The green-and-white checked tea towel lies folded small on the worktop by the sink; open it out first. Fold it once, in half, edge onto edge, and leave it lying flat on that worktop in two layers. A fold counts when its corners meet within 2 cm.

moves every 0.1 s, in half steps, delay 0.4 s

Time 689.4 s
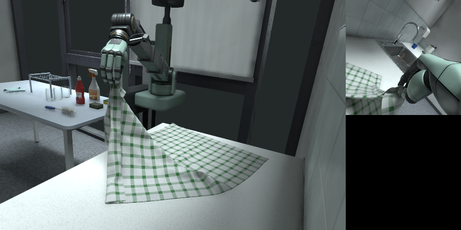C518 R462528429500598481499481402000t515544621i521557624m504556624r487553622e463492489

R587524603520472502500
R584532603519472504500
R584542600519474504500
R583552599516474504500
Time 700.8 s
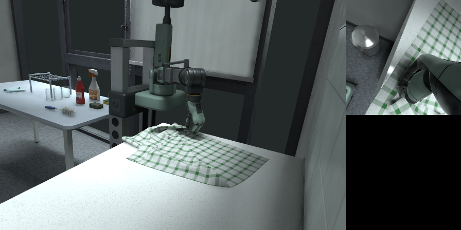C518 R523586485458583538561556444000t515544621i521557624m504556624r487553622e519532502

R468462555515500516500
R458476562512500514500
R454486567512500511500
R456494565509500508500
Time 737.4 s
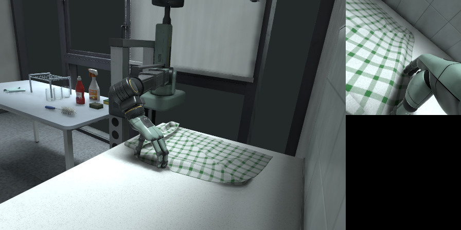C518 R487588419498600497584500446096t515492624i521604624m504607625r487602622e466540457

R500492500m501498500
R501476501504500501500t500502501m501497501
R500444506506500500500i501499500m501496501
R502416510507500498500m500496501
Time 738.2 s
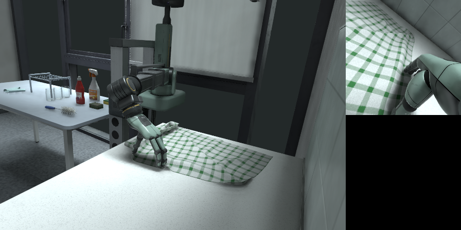C518 R486585419498600499585501447096t515488623i521605624m505609625r487606622e465534456

hold
hold
hold
hold
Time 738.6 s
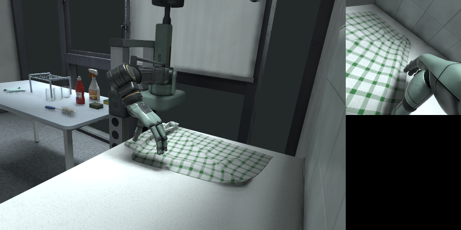C518 R486577421499600501585501447096t515488623i522606624m504606625r487606622e465529456

R497502500t500502501i500497502m500498500r500498500
R493502499499502499500t500504501i500495501m500495500r500495500
R489504498499504499500t500505501i500493501
R489504498t499507501i500497500m500495500r500496500
R489504498499506499500m500495500r500496500
R489504498t500505500i501502498m500495500r500496500
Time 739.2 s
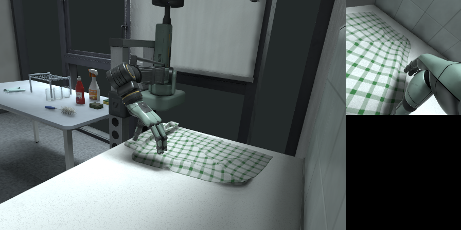C518 R486577421499600501585501447096t515489623i521605625m504605625r487605622e464529456

R489504498499506499500t500507500i501499498m500495500r500496500
R489504498t500506499i500495498m500495500r500495500
R489504498499504499500t500506499i500493499m500495500
R489504498499504499500t500502500i500496500m500495500r500495500
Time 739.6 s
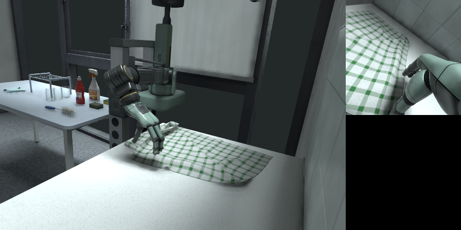C518 R484578420500600500583500445086t515496625i520595627m504598625r487599622e462530457

R489504498499506499500t500504500i500495500m500495500r500496500
R489504498t500504500i500494500m500494500r500495500
R487504499499506499500t500507500m500495500r500493500
R487504499t500504500i500494500m500494500
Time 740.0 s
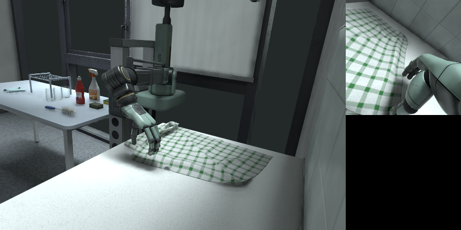C518 R482579420501600499582499443072t515504625i521590625m504592625r487594622e460531457

R487504499499504499500t500506500i500495500m500495500r500493500
R489504498499504499500t500503500i500495500m500495500
R489504498499506499500t500503500i500495500m500495500r500495500
R489506498t500503500i500497500m500495500r500495500
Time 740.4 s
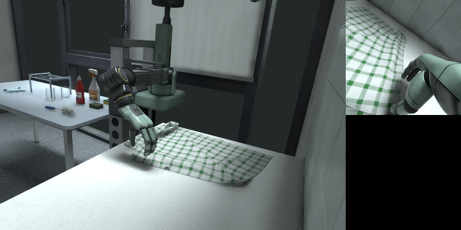C518 R480580419502600499580498441060t515510625i521584625m504585625r487586622e458532458

R491522497t500504500m500497500
R496538499t500502500i500498500m500499500
R500548500t500509499i500494500m500497500
R501544501t500501500i501500500m500499500
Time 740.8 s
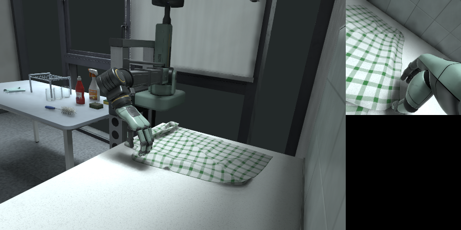C518 R478581419502600498579497439049t515514625i521577625m504578625r487580622e457533458

R501528501i500502500m500501500
hold
Rm500501500
Rt500501500i500499500m500499500r500496500
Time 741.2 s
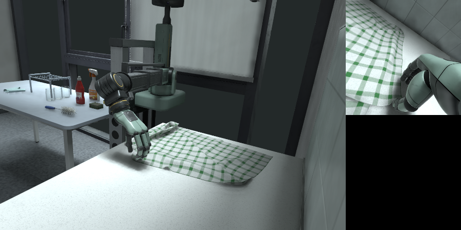C518 R477586418503600498578497438039t515520624i521573625m504575625r487577622e456539458

Rt500506499i500496499m500498499r500494500
Rt501513498i500493499m500496499
Rt501520496i500490499m500494499r500497500
Rt501518496i500491499m500494499r500498500
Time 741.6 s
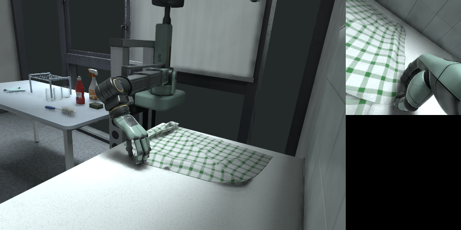C518 R476588419502600498578497438042t515519624i521576625m504576625r487576622e456540458

Rt501513496i500492498m500494499r500496500
Rt500503500i500496500r500495500
Rt500503500i500496500m500496500r500495500
Rm500497500r500496500
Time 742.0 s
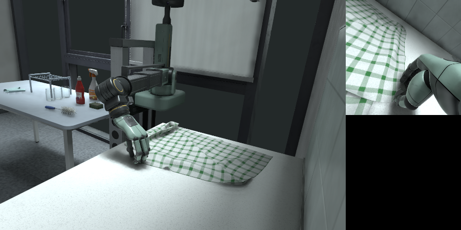C518 R476589419502600498578497438020t516534622i521567624m504571624r487570622e456540458

Rt500506499i500495499m500496500r500496500
Ri500494499m500496500r500497500
Rt501506498i500494499m500496500r500497500
Rt501507497i499493498m500496499r500497500
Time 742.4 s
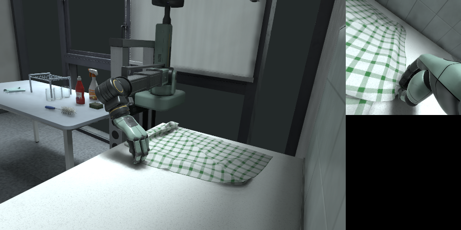C518 R476589419503600498578497438008t516541620i521562624m504565624r487565622e456541458

Ri499493498m500496499r500497500
Rt501507498i499493498
Ri500493498
Rt502508498i500493498m500497500r500499500
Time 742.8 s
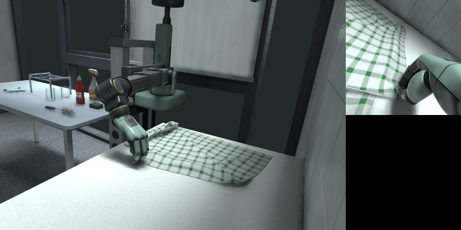C518 R476589419503600498578497438003t516543621i521560624m504561624r487561622e456541458

Rt502508497i500492498r500498500
R503502500t502509497m500496499
Ri500491497r500498500
Rt501510496m500496499
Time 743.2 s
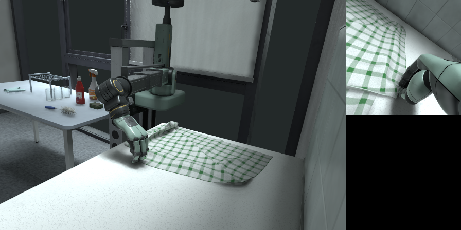C518 R476589419503600498578497438000t515544621i521559624m504559624r487557622e456541458

R503498500i499491497
R503492500m501495499r500499500
R503480500i499490497
R501468501t502511496r500499500
R501454501m500495498
R501440501r500499500
R501442501t501512495i500490496
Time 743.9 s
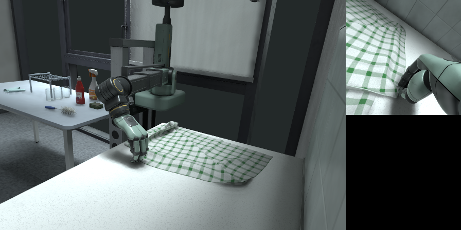C518 R477588418503600498578497438000t515544621i521558625m504558625r487555622e456540458

Rr500499500
R503478500
hold
hold
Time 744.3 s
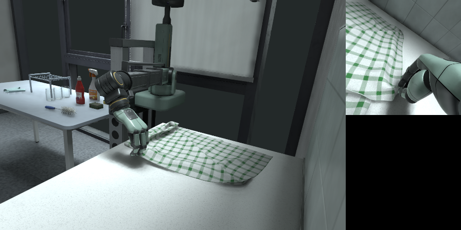C518 R476580419502600498578497438000t516544622i521558625m504558625r487554622e456533458

hold
R501498501
hold
hold
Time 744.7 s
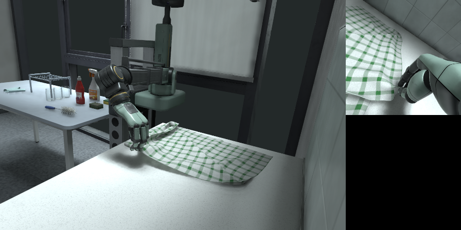C518 R477578419502600498578497438000t516544622i522558625m504558625r487553622e456531458

hold
R519476488497510497500
R539454476494518495500
R561434464491522492500
R575428458491520489500
R588430462491512489500
R601434468490504490500
R610442482491500492500
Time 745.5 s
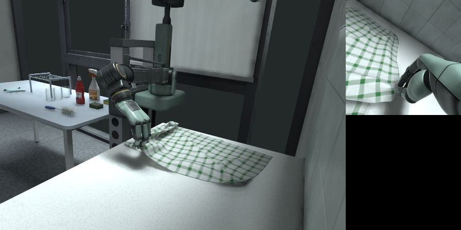C518 R481573416504600496574494433000t516544622i522558625m504558625r487553622e460527458

R616450493491496492500
R620462503494494495500
R625472507496492496500
R626484511497490497500
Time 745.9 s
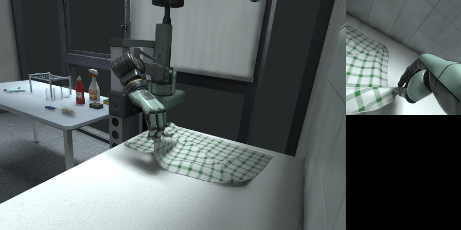C518 R495563410509599491570487430000t516544622i522558625m504558625r487553622e471520456

R627490517499488499500
R627494523499486499500
R624496525500484500500
R625500527500484500500
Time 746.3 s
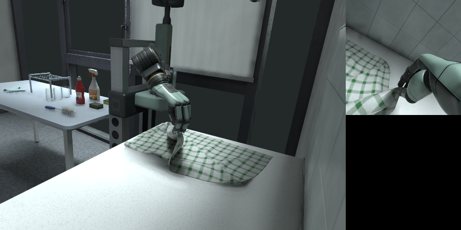C518 R513558411512599488572483433000t516544622i522558625m504558625r487553622e485517457

R626504530500482500500
R623514533500482500500
R621524534501480499500
R617534536501480499500
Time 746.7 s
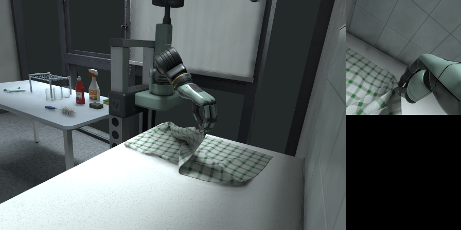C518 R533557414513599489577483439000t516544622i522558625m504558625r487553622e501517458

R616538534500480500500
R614542536499480499500
R612546536499482499500
R609552536499482499500
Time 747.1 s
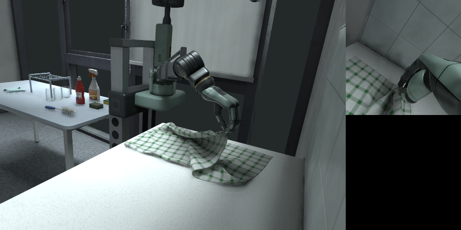C518 R551561419514599491583483447000t516544622i522558625m504558625r487553622e515520460

R606554536500484500500
R593552532500486500500
R580546528500488500500
R553534519
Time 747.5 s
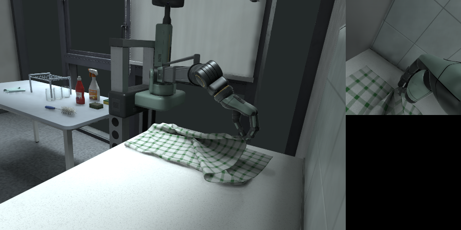C518 R570569425516598492588483456000t516544622i522558625m504558625r487553622e529526462

hold
hold
R504500501
Rt501512495
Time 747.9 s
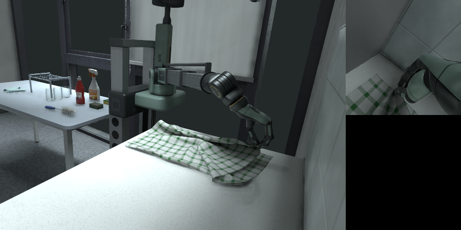C518 R581575429516599493591483461000t516544622i522558625m504558625r487553622e540533464

hold
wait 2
R513510504500498500500
R524520506
R533532509500496500500
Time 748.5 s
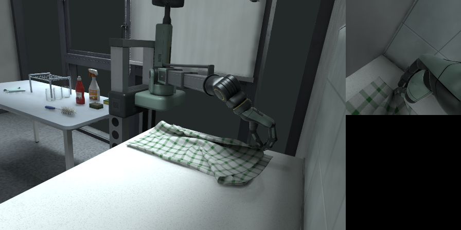C518 R583576430516598493591483462000t516544622i522558625m504558625r487553622e541534464

R536536509
R533536509500496500500
R529532508500496500500
R524528506
R520526505
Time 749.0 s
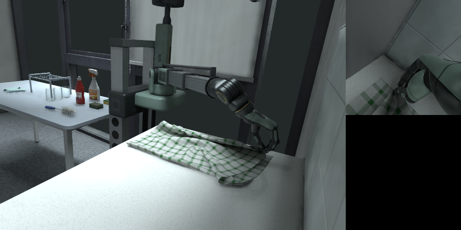C518 R587581431516598493591483463000t516544622i522558625m504558625r487553622e544537464

R514518505500498500500t500506498i499493498m500497499r500502500
R509510503t499496501i499499500m500501500r500506500
Rt499489502i499503500m500504500r500509500
Rt499488502i500504500m500505500
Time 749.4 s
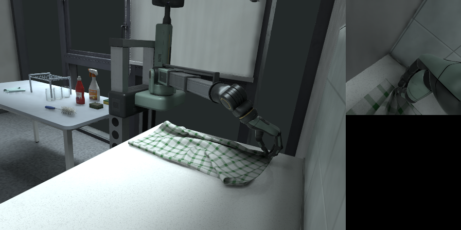C518 R591585431516598494592483465000t516544622i522558625m504558625r487553622e548541465

hold
hold
R500494500t500495500i500504500m500504500r500504500
R500490500t500496501i500502500m500502500r500502500
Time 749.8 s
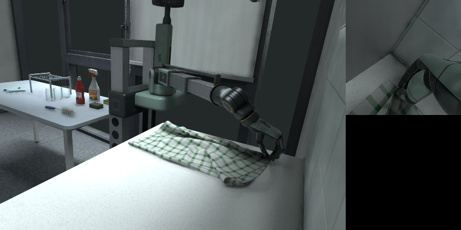C518 R592586432516598494592483465011t515535623i521560625m504561625r487562622e549543465

R500484500t500493500i500505500m500504500r500505500
R501480501t500493500i500507500m500506500r500507500
R501484501t500494500i500507500m500507500
hold
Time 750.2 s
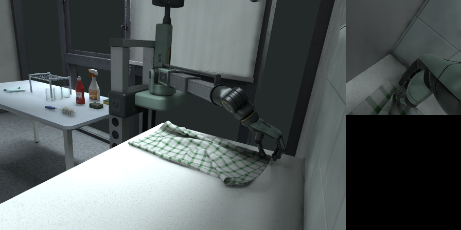C518 R591586432516598494592483466021t515529624i521564625m504565625r487565622e549542465

hold
R500496500
hold
hold
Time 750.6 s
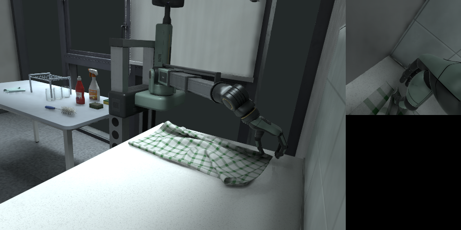C518 R592584432516598494592483466035t515522624i521571625m504572625r487572622e549540465

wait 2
R500470503t500498500i500502500m500501500r500502500
R496440507
R477412516500506500500m500502500r500502500
R451404523500516500500
R423418530500528500500
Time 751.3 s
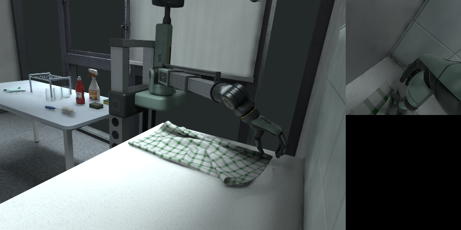C518 R591583432516598494592483466036t515522624i521572625m504572625r487572622e549540465

R402438535500538500500
R391460535500546500500
R387474536500550500500
R387484534500552500500
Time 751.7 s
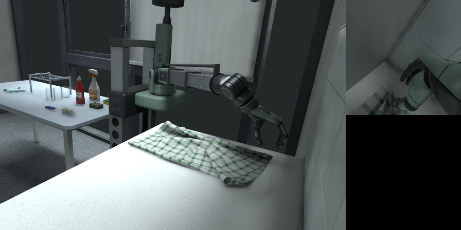C518 R587571434516598493591482462039t515520624i521574625m504574625r487574622e544528469

R391490532500548500500
R420494524500536500500
hold
hold
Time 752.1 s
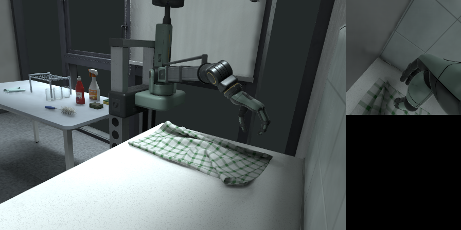C518 R571565439514598490579482441039t515520624i521574625m504574625r487574622e532524483

hold
hold
hold
R481502535493506496500t500499500
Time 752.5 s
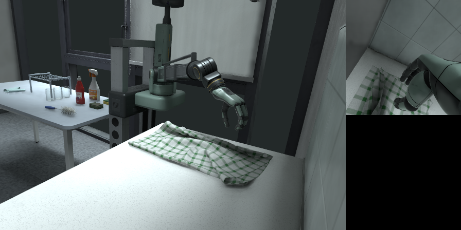C518 R559564442513598487567482428039t515520624i521574625m504574625r487574622e525524490

R463506569487512491500i500501500m500501500r500501500
R444512601480520484500
R437518611477524481500t500498500i500502500m500501500r500502500
R436528607472526480500
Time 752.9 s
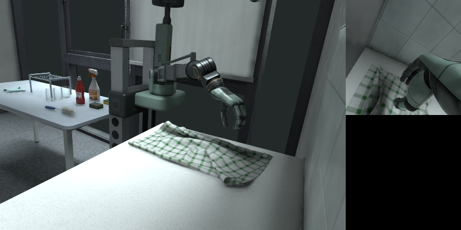C518 R558564443513598487566482427040t515520624i521574625m504574625r487574622e525524491

R433538599471526481500m500501500
R434548586470528483500t500498500i500502500m500502500r500502500
R436554572471528484500
R452564551476522488500
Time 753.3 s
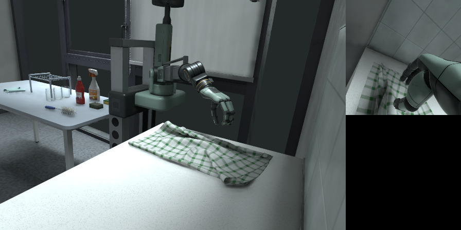C518 R549566458519595474555468423043t515518624i521576625m504576625r487576622e516531514

R467572532483516492500
R482570516
R492560509
R492540514499502499500
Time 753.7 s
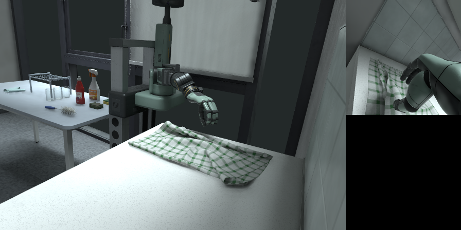C518 R540574469523587457541451423046t514516624i521577625m504577625r487578622e509545535

R489522523
R486508536
R483504544
R482502549t500497500
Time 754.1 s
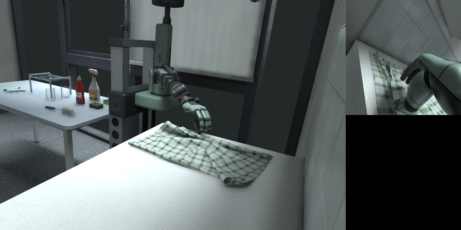C518 R537584471523585452537447423046t514516624i521578625m504577625r487578622e508555539

R481502550t501496500
R482500546t501495501
R483496542t501494501
R490472529503500503500t500493501
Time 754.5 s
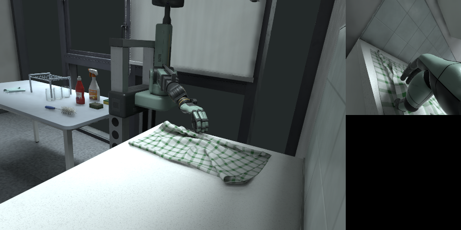C518 R535585477523585452536447424043t515519624i521578625m504577625r487578622e505556545

R496446510506500503500
R505422483512502505500
R514414456519504509500t500502500
R521428421523510511500t500506499i500498500m500499500r500496500
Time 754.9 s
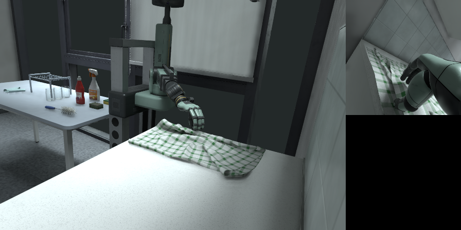C518 R532584484523585452536447423047t515516625i521578625m504577625r487578622e503555552

R527448394523516511500t500502499i500499500r500499500
R531466376522518509500t500503500i500498500
R534478367520520508500t500499500i499500500
R535484366520520508500t500501500
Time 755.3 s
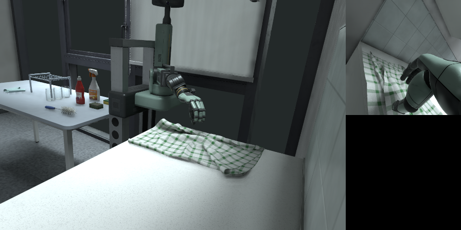C518 R533573479519589459537455419047t515515625i521577625m504577625r487577622e506543545

R535488366520520508500
R535492366521520506500
R535498366521520506500i501500500r500499500
R534504364521520506500m500499500
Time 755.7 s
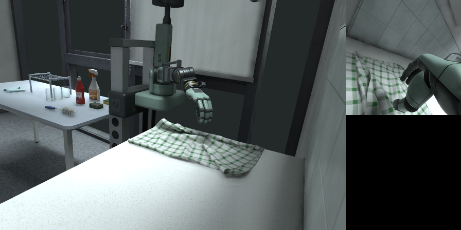C518 R537569460511594468530466411045t515517624i521576625m504577625r487577622e515534524

R534510364521520506500t500501500i500499500
R532520366523520505500t500504500i500498500
R531526367521520504500t500501500i500499500
R531534373521520504500
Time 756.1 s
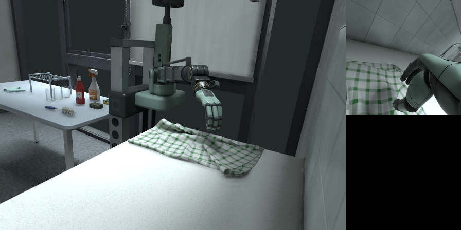C518 R542568440505598479522478405044t515517624i521576625m504576625r487576622e524529500

R529534384520518502500
R520526417
R511514453
hold
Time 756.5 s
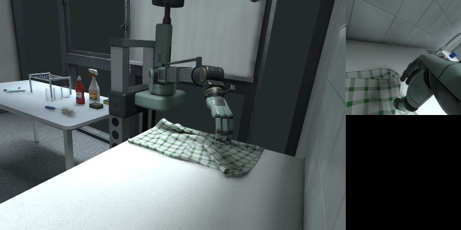C518 R547572420501600490512490401042t515519624i521575625m504576625r487576622e533528476

hold
hold
R494506486497514500500t500498500i500502500m500501500r500501500
R486514474494524500500i500503500m500502500r500502500
